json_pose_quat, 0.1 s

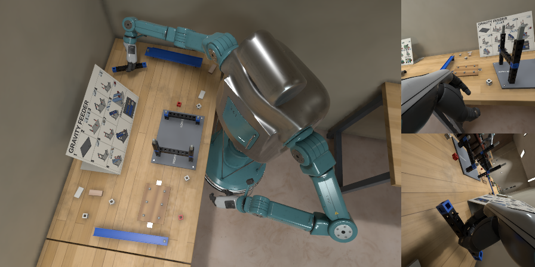R 334 -641 55, 33 -14 -93, 39 92 0, 16, tips 15 31 124, 21 62 125, 4 63 125. L 343 169 105, -13 -47 -87, -96 30 -1, 22, tips 15 -21 124, 16 -73 125, 6 -43 74. Base. Camera 553 238 1282, -24 -27 -93, -82 57 5
{"right": {"position": [0.334, -0.641, 0.055], "rotation": [0.180, 0.197, 0.963, -0.039], "gripper": 0.016, "thumb": [0.015, 0.031, 0.124], "index": [0.021, 0.062, 0.125], "middle": [0.004, 0.063, 0.125]}, "left": {"position": [0.343, 0.169, 0.105], "rotation": [0.201, 0.573, -0.779, 0.156], "gripper": 0.022, "thumb": [0.015, -0.021, 0.124], "index": [0.016, -0.073, 0.125], "middle": [0.006, -0.043, 0.074]}, "base": [0.000, 0.000, 0.000]}

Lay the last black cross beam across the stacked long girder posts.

{"right": {"position": [0.333, -0.640, 0.057], "rotation": [0.180, 0.197, 0.963, -0.037], "gripper": 0.001, "thumb": [0.016, 0.040, 0.122], "index": [0.020, 0.056, 0.123], "middle": [0.004, 0.060, 0.124]}, "left": {"thumb": [0.015, -0.022, 0.124], "index": [0.015, -0.072, 0.125], "middle": [0.006, -0.044, 0.074]}}
